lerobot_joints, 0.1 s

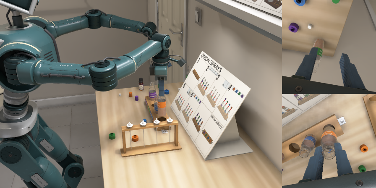R joints 89 29 -82 72 -93 97 -122, 563 -172 1015, 0 0 -100, -26 -97 0, 21. L joints 96 28 -106 61 -94 58 33, 690 219 985, 46 -2 -89, 6 100 1, 42. Torso joints 414. Base. Camera 301 -1313 1575, 14 89 -44, 98 -17 -4
{"right_j1.pos": 89.2, "right_j2.pos": 28.8, "right_j3.pos": -82.1, "right_j4.pos": 72.1, "right_j5.pos": -92.9, "right_j6.pos": 96.9, "right_j7.pos": -122.0, "right_grip.pos": 19, "left_j1.pos": 96.1, "left_j2.pos": 28.3, "left_j3.pos": -106.2, "left_j4.pos": 61.1, "left_j5.pos": -93.9, "left_j6.pos": 57.9, "left_j7.pos": 33.1, "left_grip.pos": 38, "t1.pos": 413.7, "forward.pos": 0.0, "left.pos": 0.0, "turn_left.pos": 0.0}

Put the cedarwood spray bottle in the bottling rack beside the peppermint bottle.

{"right_j1.pos": 89.2, "right_j2.pos": 28.7, "right_j3.pos": -82.1, "right_j4.pos": 72.0, "right_j5.pos": -92.9, "right_j6.pos": 96.9, "right_j7.pos": -122.1, "right_grip.pos": 0, "left_j1.pos": 94.4, "left_j2.pos": 27.2, "left_j3.pos": -109.9, "left_j4.pos": 63.6, "left_j5.pos": -115.5, "left_j6.pos": 39.1, "left_j7.pos": 53.1, "left_grip.pos": 38, "t1.pos": 413.6, "forward.pos": 0.0, "left.pos": 0.2, "turn_left.pos": 0.0}
